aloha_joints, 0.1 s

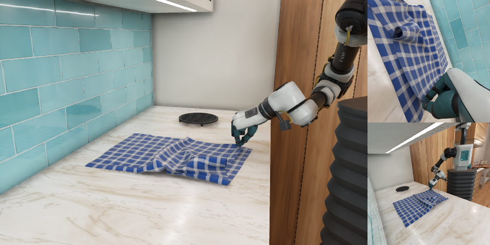R joints -46 31 134 -28 -79 52, 194 -419 35, -16 -43 -89, 86 -50 9, 0, tips 13 41 124, 17 50 125, 6 45 63, -10 43 56, -22 42 51. Torso joints 459. Camera 825 321 376, -47 -84 -27, -87 49 0
[-0.801, 0.547, 2.339, -0.493, -1.375, 0.900, 0.00, 0.013, 0.041, 0.124, 0.017, 0.050, 0.125, 0.006, 0.045, 0.063, -0.010, 0.043, 0.056, -0.022, 0.042, 0.051, 0.459]

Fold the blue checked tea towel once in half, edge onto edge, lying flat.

[-0.875, 0.560, 2.332, -0.556, -1.335, 0.974, 0.00, 0.018, 0.068, 0.112, 0.022, 0.025, 0.113, 0.006, 0.045, 0.063, -0.010, 0.043, 0.056, -0.021, 0.042, 0.051, 0.459]
